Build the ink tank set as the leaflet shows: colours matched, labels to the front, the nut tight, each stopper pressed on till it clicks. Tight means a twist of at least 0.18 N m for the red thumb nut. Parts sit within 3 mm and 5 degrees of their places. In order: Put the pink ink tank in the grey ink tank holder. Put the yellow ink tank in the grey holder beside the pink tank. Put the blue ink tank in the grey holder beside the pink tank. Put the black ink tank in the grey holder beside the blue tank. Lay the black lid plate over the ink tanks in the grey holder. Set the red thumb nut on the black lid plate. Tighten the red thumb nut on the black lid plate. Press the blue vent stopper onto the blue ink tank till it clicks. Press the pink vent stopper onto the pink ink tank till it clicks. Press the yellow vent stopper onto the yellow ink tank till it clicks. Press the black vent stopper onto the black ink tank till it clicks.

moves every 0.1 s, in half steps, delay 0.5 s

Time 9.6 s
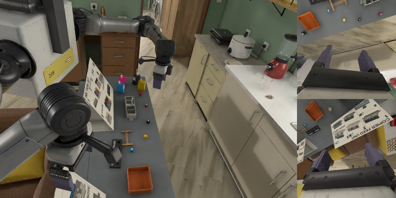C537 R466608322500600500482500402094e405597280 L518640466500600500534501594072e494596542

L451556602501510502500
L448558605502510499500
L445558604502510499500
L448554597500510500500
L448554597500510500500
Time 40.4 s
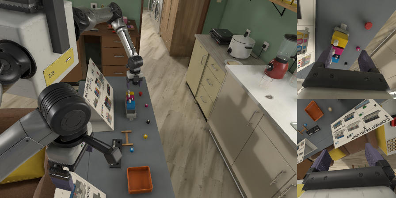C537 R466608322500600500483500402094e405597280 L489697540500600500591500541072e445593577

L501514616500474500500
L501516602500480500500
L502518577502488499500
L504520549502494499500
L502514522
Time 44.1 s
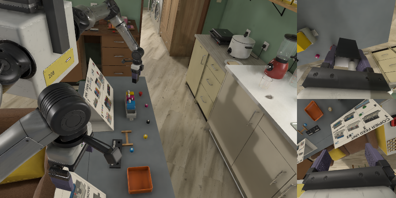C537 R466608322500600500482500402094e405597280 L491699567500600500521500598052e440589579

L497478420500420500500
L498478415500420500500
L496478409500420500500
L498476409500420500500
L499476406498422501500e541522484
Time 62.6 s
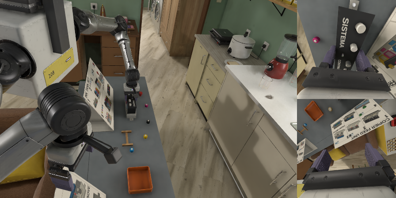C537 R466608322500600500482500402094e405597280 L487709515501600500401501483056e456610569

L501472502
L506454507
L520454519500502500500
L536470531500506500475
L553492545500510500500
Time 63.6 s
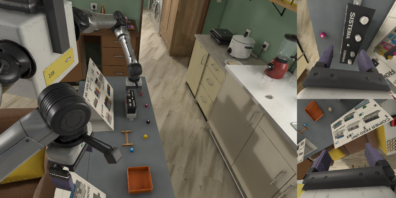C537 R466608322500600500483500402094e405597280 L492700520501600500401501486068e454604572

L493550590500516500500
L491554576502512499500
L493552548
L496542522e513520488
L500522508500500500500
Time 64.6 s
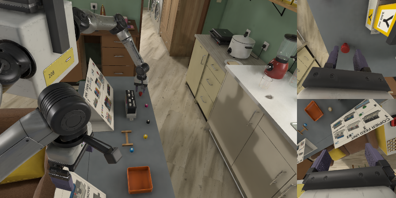C537 R466608322500600500482500402094e405597280 L501721554500600500400500509043e455609570

L504518499
L506534498500500500473
L505528494
hold
hold
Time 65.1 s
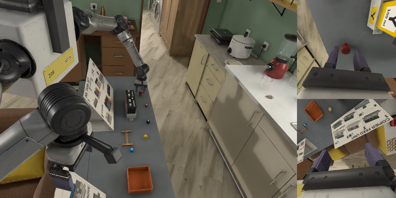C537 R466608322500600500482500402094e405597280 L502721554500600500400500509043e455609570

hold
hold
L500494500
L501472502
L502446501
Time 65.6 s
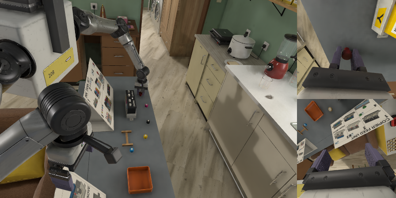C537 R466608322500600500483500402094e405597280 L503726554500600500400500509024e457613568

L501430496
L497428484
L490432472
L486436458
L478448440
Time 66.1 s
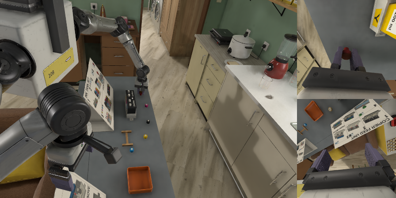C537 R466608322500600500483500402094e405597280 L503720554501600500400501509024e455609570

L473458424
L467466410
L462472399
L463486398
L471498409e528528483
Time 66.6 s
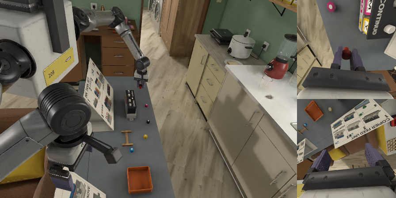C537 R466608322500600500482500402094e405597280 L500702545501600500400501509024e449599575

L481512437e528526483
L490518465
L494514485
L497508497
hold
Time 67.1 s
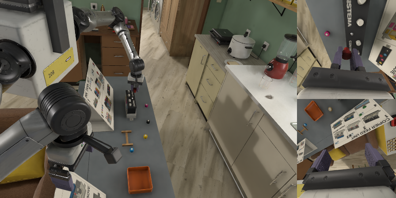C537 R466608322500600500482500402094e405597280 L491697520501600500400501509024e452602573

L501504502
L500502500
hold
hold
hold
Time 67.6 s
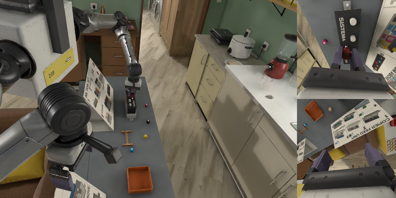C537 R466608322500600500483500402094e405597280 L489699515500600500400500509024e455605571

L500502500
L499502498498500501500
L499504498
L499506498
L499506498
L500506500
L501506502
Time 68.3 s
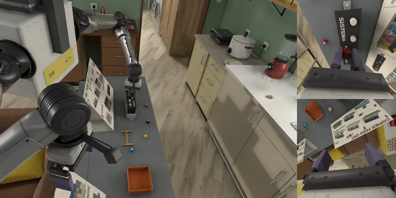C537 R466608322500600500482500402094e405597280 L489700515500600499400500509024e455605571

L500506500
hold
hold
hold
hold
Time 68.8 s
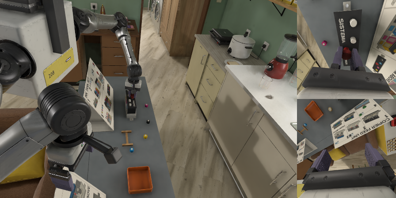C537 R466608322500600500482500402094e405597280 L489702515500600499400500509024e455606571

L500502500500544500500
L501502502499588498500
L501502502499604498500
L502502501499606498500
L502502501499608498500
L502502501499606498500e510492497
L504502499499606496500
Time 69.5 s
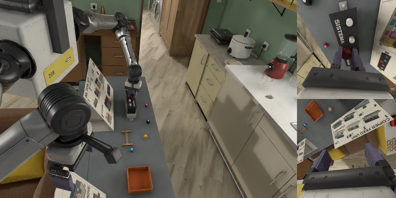C537 R466608322500600500482500402094e405597280 L489702515500600499408501539024e456606571

L504502499499608496500
L504502499499608498500
L504502499499606498500
L503502497498608499500
L503502497498608499500e512492497
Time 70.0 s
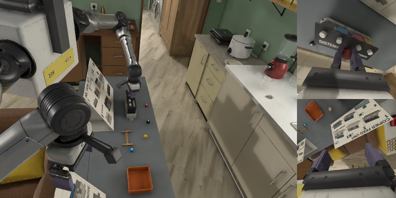C537 R466608322500600500482500402094e405597280 L489702515499600499480501598024e457604571

L503502495498606499500
L503502495499608498500
L503502495498608499500
L500502494498608499500
L500504494498608499500
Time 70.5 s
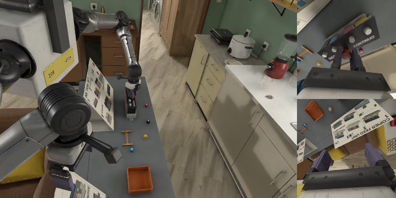C537 R466608322500600500483500402094e405597280 L489702515499600500570501571024e459603570

L500504494498608499500e512492497
L498504494499608498500
L498504494499608498500
L498504494498608499500
L498504494498608499500
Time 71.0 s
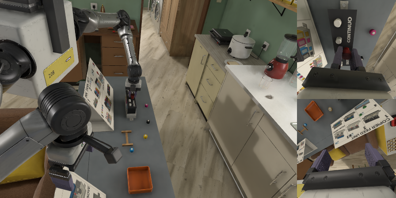C537 R466608322500600500482500402094e405597280 L489702515499600500598501481024e460602570

L496504495498606499500e513492494
L497504497498606499500
L497502497498606501500
L497502497498608501500e500500500
L498502499498608501500
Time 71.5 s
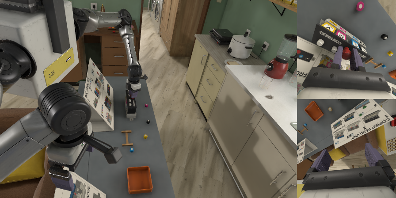C537 R466608322500600500482500402094e405597280 L489702516500600500538500408024e463600569

L496504499500600500515
L496504501500568500511
L496504501498530501500
L496504501498508501500
hold
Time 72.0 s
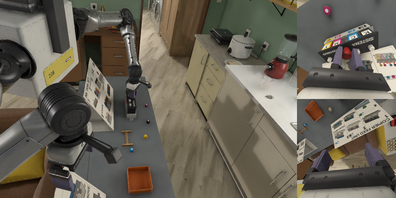C537 R466608322500600500482500402094e405597280 L489702515501600500445500417024e464598568

L502500499500500500500
hold
L500500500
hold
hold
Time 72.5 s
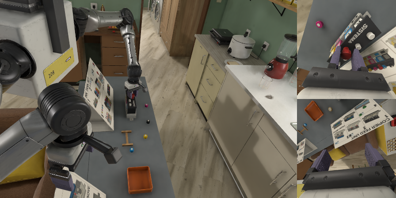C537 R466608322500600500483500402094e405597280 L489702515501600499421500438035e465598568

L500500500501456502500
L500500500501410502500
L498500501500392500500
L498500501500390500500e491504505
L500500500501390502500
L502500499501390502500
L500500500500388500500
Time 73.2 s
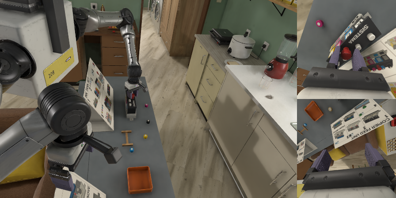C537 R466608322500600500482500402094e405597280 L489702515500600499437499423035e464599568

L500500500500388500500
L500500500500390500500
L500500500501390502500
L500500500499390502500e498502501
L500500500500390500500
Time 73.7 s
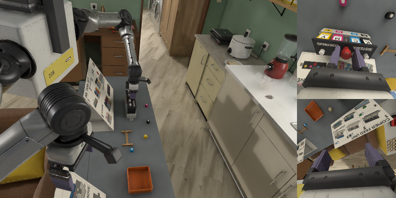C537 R466608322500600500482500402094e405597280 L488702515500600500533500406035e461601569

L502500499500390500500
L499500498501390502500
L502500499501390502500
L500500500500390500500
L501500502500390500500
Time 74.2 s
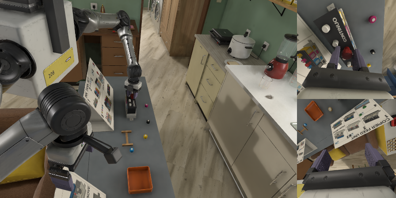C537 R466608322500600500483500402094e405597280 L488702515500600499598500479035e460602570

L502500499500390500500e498502501
L502500499498390501500
L500500500498390501500
L498500501501390502500
L500500500501390502500
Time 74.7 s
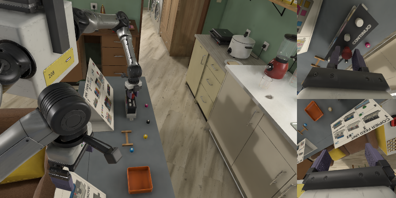C537 R466608322500600500482500402094e405597280 L489702515500600499561501579035e457605570

L500500500500390500500
L498500501500390500500e496502501
L499500498498390501500
L500500500498390501479
L498500501501388502500
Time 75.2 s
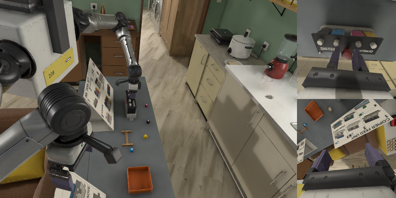C537 R466608322500600500482500402094e405597280 L489702515500600499474501597035e456606571

L500500500501396502500
L499500498500436500500
L498500501500484500500
L498502501500542500500
L498502501500588500500e510490499
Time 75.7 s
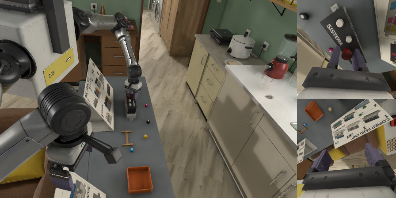C537 R466608322500600500482500402094e405597280 L489702515501600499404501529035e454607571

L498502501500610500500
L500502500499614498500
L500502500499614498500
L500502500499612498500
L502502501499612498500
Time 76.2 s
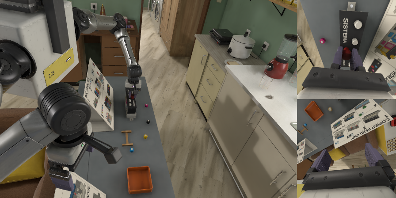C537 R466608322500600500482500402094e405597280 L489702515500600499401501512024e455607571

L502502501499612498500
L502502499499614498500e512492497
L504502499499614498500
L504502499498614499500
L503502497498612499500
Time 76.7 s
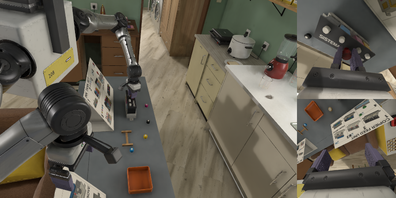C537 R466608322500600500483500402094e405597280 L489702515499600499459501591024e456606571

L503502497498612499500
L503502495498612499500
L503502495498612499500
L503502495499614498500e513492496
L503502495499614498500
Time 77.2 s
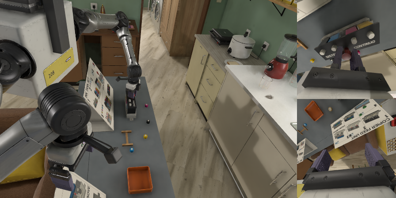C537 R466608322500600500483500402094e405597280 L489702515499600500558501581024e458604570

L500502494498612499500
L500502494498612499500
L498502494498614499500
L498502494498614499500e508492498
L497502497498614499500
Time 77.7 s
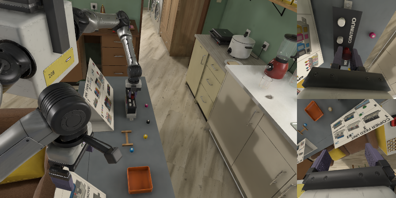C537 R466608322500600500482500402094e405598280 L489702515499600500600501491024e460602570

L497502497498614499500
L495502497498614499500e510490497
L495502497498612499500
L495502497498612501500
L496502499498614501500
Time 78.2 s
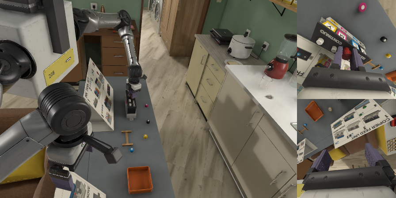C537 R466608322500600500482500402094e405597280 L489702515500600501533501406024e462601569

L496502499498606501514
L496502499500570500511
L498502501501534502500
hold
hold
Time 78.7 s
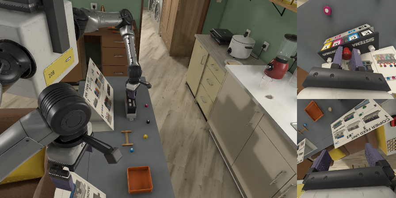C537 R466608322500600500482500402094e405597280 L489702515501600500444500417024e464599568

hold
hold
hold
L498500501500454500500e498502501
L498500501500408500500
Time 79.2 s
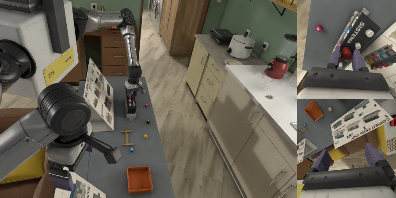C537 R466608322500600500483500402094e405597280 L489703515500600499414500449035e465598568

L498500501500388500500
L500500500500386500500
L499500498498388501500
L500500500499388502500e494504502
L500502500501386502500
L502502499500386500500
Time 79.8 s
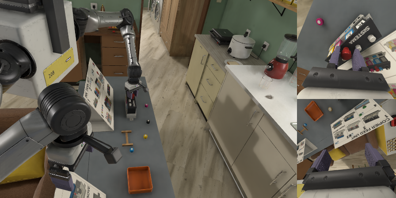C537 R466608322500600500483500402094e405597280 L489703515501600500452500412035e464599568

L498502501500388500500
L500500500501388502500
L501500498501388502500
L499500498500388500500
L500500500500388500500e496504501
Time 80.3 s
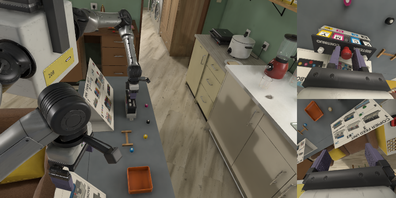C537 R466608322500600500482500402094e405597280 L489703515500600500543499410035e461601569

L500500500498388501500
L502500499498388501500
L498500501499388502500
L500500500501388502500
L501500502501388502500e498502501
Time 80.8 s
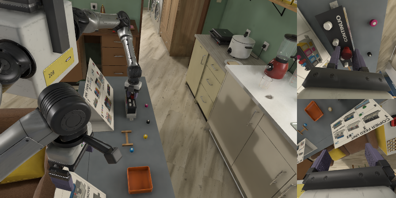C537 R466608322500600500483500402094e405597280 L488703515500600500600500492035e459603570

L500500500500386500500
L502498499500386500500
L500498500501388502500
L502498499499388502500
L500500500500386500500
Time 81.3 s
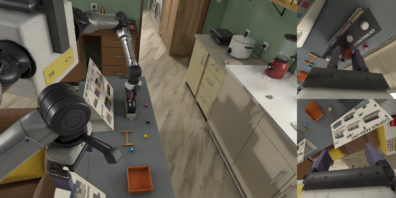C537 R466608322500600500482500402094e405597280 L489703514500600499557501582035e458605570

L498500501500388500500
L500500500500388500500e498500501
L501500502500388500479
L502500499498388501500
L498500499499394502500
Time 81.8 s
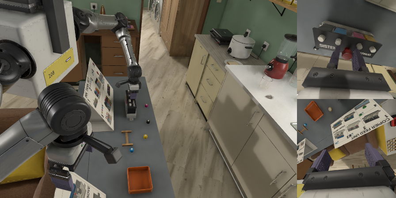C537 R466608322500600500482500402094e405597280 L489703514500600498458501591035e456607571

L500500500501434502500
L500500500500484500500
L500500500500542500500
L500500500500588500500
L501500502499608498500
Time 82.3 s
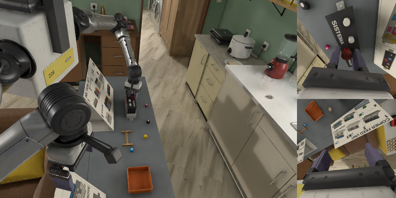C537 R466608322500600500482500402094e405597280 L489703515501600498400501510027e454608571

L501500502499612498500e510490499
L501500502499612498500
L502500501499612498500
L502502499499612496500
L502502499499612496500
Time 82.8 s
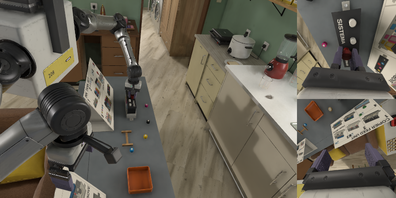C537 R466608322500600500482500402094e405597280 L489703515500600499405500533024e454607571

L502502499499612498500
L504502499499612498500e510492497
L503502497498614499500
L503502495498614499500
L503502495498612499500
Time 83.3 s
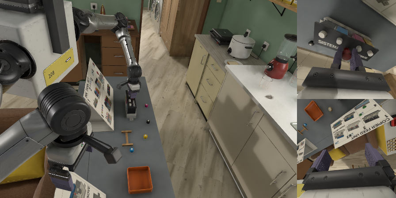C537 R466608322500600500483500402094e405598280 L489703515499600499480501598024e456606571

L502502493498612499500
L500500494498612499500
L500500494498612499500e512492497
L498500494498612499500
L498500494498614499500
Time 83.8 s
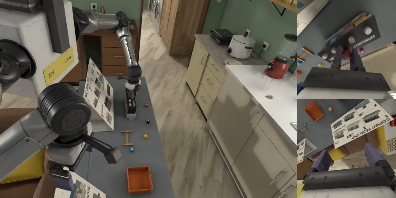C537 R466608322500600500483500402094e405597280 L489703515499600500580501559024e458604570

L498500494498614499500
L498500494498612499500
L496502495498612499500e512490497
L496502495498614499500
L497502497498612499500
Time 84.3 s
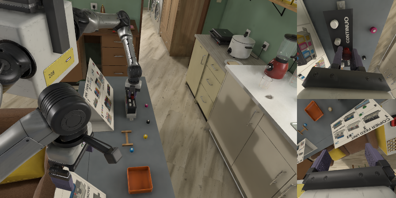C537 R466608322500600500482500402094e405597280 L489703515499600500596501471024e460602570

L497502497498612499500
L495502497498614499500
L495500497498614499500
L496500499498612501500e513488494
L496500499500604500514
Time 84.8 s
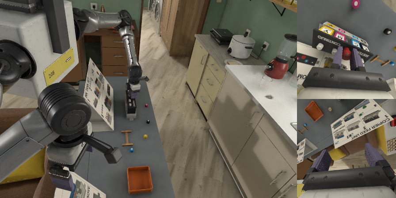C537 R466608322500600500482500402094e405597280 L489703515500600501523501403024e463601569

L496500501500570500511
L496500501501532502500
hold
L502500499500502500500
hold
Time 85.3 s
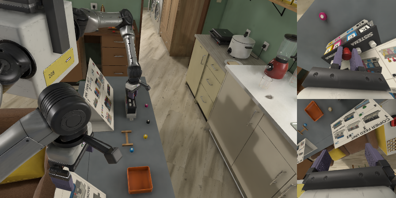C537 R466608322500600500482500402094e405597280 L489703515501600499428500430024e465598568

L500500500
hold
hold
L500500500500452500500
L500500500500406500500
